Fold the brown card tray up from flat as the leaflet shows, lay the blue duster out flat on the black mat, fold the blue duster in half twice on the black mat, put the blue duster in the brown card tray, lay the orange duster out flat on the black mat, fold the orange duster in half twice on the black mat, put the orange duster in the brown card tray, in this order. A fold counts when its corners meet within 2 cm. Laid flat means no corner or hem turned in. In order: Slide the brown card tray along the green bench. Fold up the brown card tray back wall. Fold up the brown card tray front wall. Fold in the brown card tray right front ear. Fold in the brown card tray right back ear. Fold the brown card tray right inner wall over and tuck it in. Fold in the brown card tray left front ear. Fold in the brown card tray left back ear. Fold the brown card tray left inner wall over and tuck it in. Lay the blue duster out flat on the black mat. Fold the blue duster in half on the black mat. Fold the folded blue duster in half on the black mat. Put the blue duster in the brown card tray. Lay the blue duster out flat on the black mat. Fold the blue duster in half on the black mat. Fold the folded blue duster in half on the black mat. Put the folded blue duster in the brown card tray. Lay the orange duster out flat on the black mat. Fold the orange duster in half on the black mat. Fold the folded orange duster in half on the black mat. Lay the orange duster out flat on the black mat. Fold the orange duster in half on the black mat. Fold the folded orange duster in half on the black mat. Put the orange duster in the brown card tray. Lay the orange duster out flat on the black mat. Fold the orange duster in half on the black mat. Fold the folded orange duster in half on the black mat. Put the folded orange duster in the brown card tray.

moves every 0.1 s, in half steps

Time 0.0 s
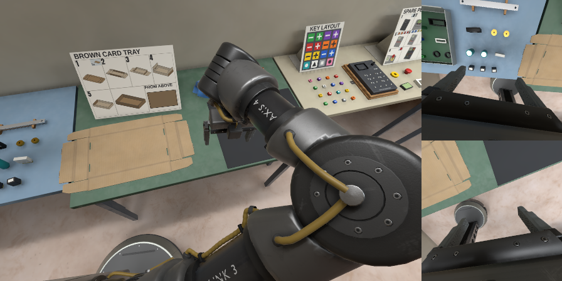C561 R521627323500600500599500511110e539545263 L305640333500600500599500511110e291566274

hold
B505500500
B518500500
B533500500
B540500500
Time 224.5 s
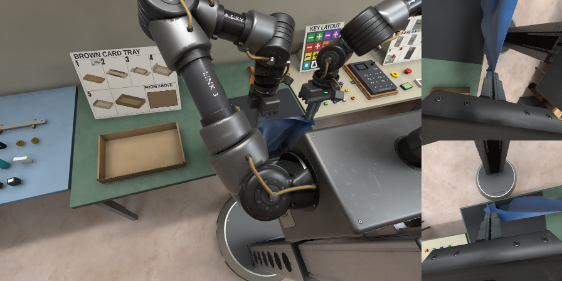C561 R595639354507596473403500475002e647549390 L549638344507596474523473407002e485550349

R483550566504500501500 L484550562508500502500
R482560572 L482562572510500502500
R481572578504500501500e478544518 L481574578508500502500
R477582585506500501500 L479584584509500504500
R477588587 L479590585509500504500
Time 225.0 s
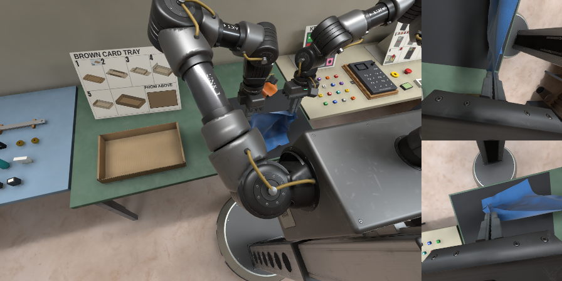C561 R590656373507597475403500475002e643560395 L544655362505598480524479405002e487561356

R477590587506500501500 L479590585510500502500e516556530
R477588587 L479588585510500502500
R477588587506500501500 L477588585510500502500
R476590589 L477590585510500502500
R477588587506500501500 L477588587510500502500
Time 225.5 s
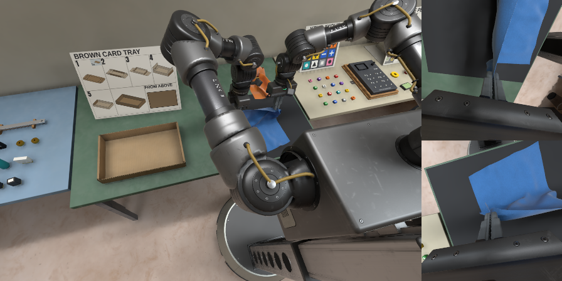C561 R585676392506597477403500475002e634576397 L539675381504599485524485404002e491576363

R479586584 L479586584512500503500
R481580578506502501500 L482580580512500503500
R482574570506502501500 L484574572510500502500e531550517
R483562560506500501500e461570489 L486562562510500502500
R487540538 L491540539
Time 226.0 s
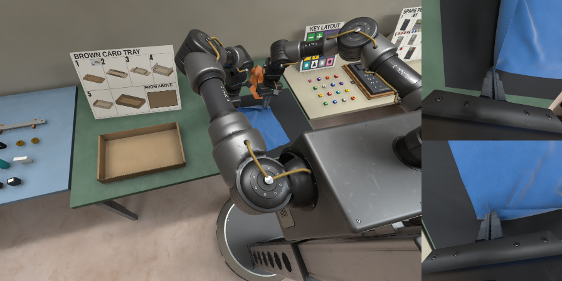C561 R580696411505598481403500475002e623593396 L534696401501600493524493403002e498590368

hold
hold
hold
hold
hold
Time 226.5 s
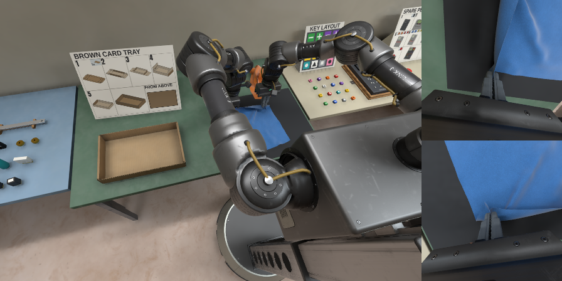C561 R580697412505598481403501475002e621596395 L534697402501600494524494403002e499592368

hold
R500500500 L502500502
R502500500
hold
hold
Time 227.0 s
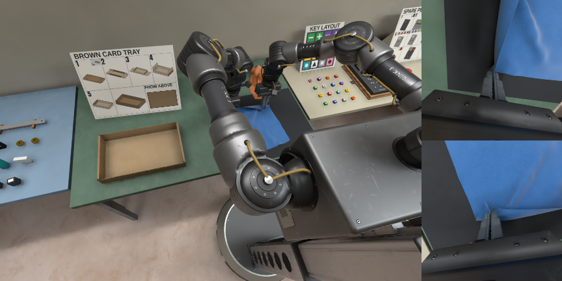C561 R580697412505598481403501475002e621596395 L534697402501600494524494403002e499592369

hold
R485504501498496502500 L487508505498494500500
R471508502498490502500e465526484 L474516508494488499500
R462512504498486502500 L464522513492486498500
R463512502498486502500e453538473 L462522512492486498500
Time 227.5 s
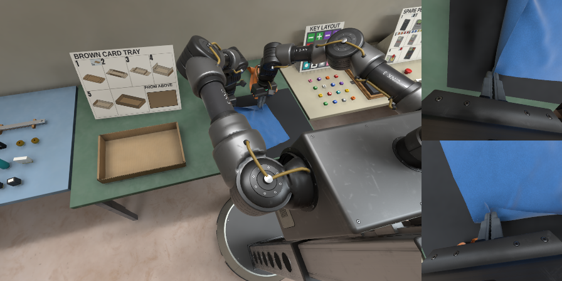C561 R575699413506598480405499469002e616600393 L529700404503599490531490405002e499595368

R465512502498488502500 L464520513494488501500
R469512499495488503500 L469516511494488501500e500532502
R479506502 L482510506496492501500
L491504502
hold
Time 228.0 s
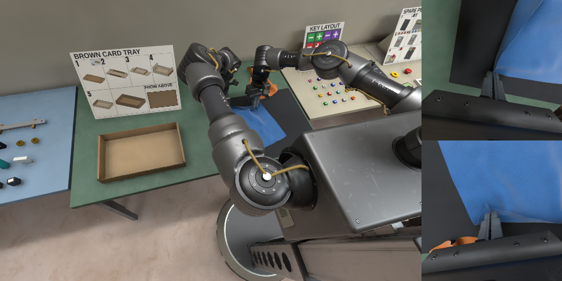C561 R569700413506597478407497463002e606605387 L524703406503599487537486408002e499600368

hold
hold
R500500500
hold
R500502500502500500518 L500500502498500500518
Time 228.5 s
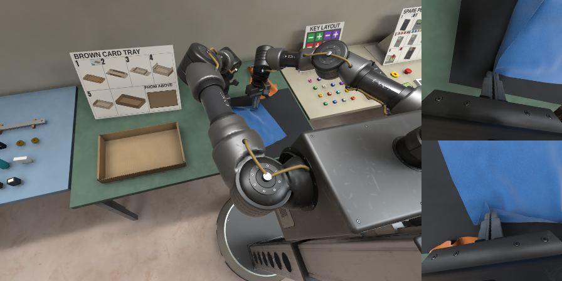C561 R569700413506597478407497463002e606605387 L524703406503599487537486408002e499600368

R500502502 L499502504
R499500506506500501538 L498502508500500500533
R498496508508500502500 L496500509504500501500
R497490514512500503519 L492494517508500502511
R495480523518500504500 L488486524514500503500
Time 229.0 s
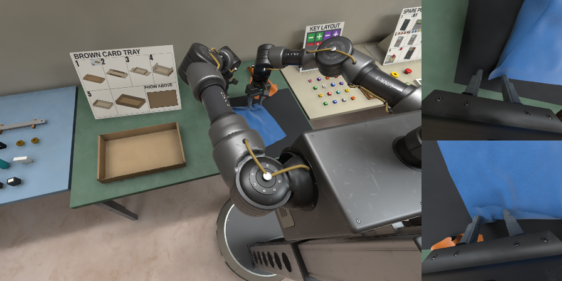C561 R569700415505598483407498463050e609604388 L523703408503599488537488408040e499600369

R493466531523502505500 L487472530520500504500
R495452534525506508500 L489458532523500505500
R499438531523512507500 L492442527521500505500
R505428522520520504500 L497426516516500503500
R508440512514520503500 L499434504510500502500
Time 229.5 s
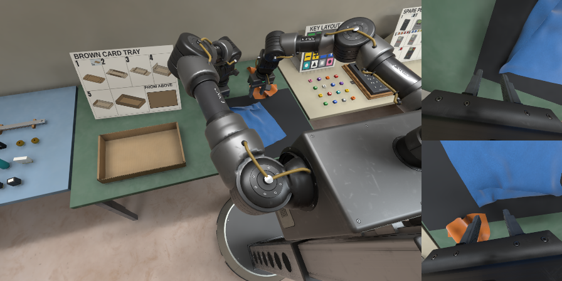C561 R568688422500600502405500470050e618592394 L521691415499600505538504407040e493591366

R503466503506514501500 L500462500
hold
hold
hold
R502502490500498500503 L508500481500498500500
